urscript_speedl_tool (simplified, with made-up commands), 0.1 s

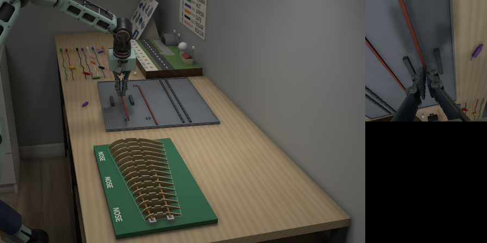R -215 622 1627, -8 93 37, -97 0 -23, 5. Base. Camera 1537, 1 42 91, 100 -3 0

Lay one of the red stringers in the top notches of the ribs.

speedl(in_tool([0.128, 0.006, -0.170, -0.01, 0.00, -0.04]), a=5)
rq_move(255)
set_base([0.000, 0.000, 0.00])
